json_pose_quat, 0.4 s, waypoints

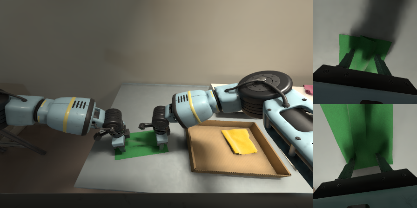R 432 -19 14, -1 0 -100, 99 15 -1, 63. L 419 171 13, 0 0 -100, 99 15 0, 60. Base. Head 0 46. Camera 161 0 577, 70 0 -72, 0 -100 0
{"right": {"position": [0.432, -0.019, 0.014], "rotation": [0.002, -0.652, -0.759, 0.002], "gripper": 0.063}, "left": {"position": [0.419, 0.171, 0.013], "rotation": [0.001, -0.653, -0.758, -0.001], "gripper": 0.060}, "base": [0.000, 0.000, 0.000], "head": [-0.001, 0.798]}

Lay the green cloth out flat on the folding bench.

{"right": {"position": [0.428, -0.020, 0.011], "rotation": [0.006, -0.654, -0.757, 0.004], "gripper": 0.066}, "left": {"position": [0.414, 0.171, 0.010], "rotation": [0.005, -0.653, -0.758, 0.002], "gripper": 0.064}}
